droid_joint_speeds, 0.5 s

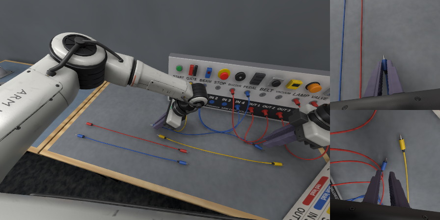R joints 115 83 -124 112 -83 71 -39, 394 -378 71, 8 18 -98, -91 42 1, 20. L joints 96 -5 -118 78 -87 95 -17, 447 76 39, 7 54 -84, 99 -14 -1, 12. Torso joints 380. Base. Head 6 50. Camera 147 8 505, 65 7 -76, 10 -99 0

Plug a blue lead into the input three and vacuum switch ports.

[-0.19, -0.19, -0.08, 0.03, -0.24, -0.18, 0.61, 0.87, 0.00, 0.00, 0.00, 0.00, 0.00, 0.00, 0.00, 1.00, 0.000, 0.000, 0.000, 0.000, 0.00, 0.00]
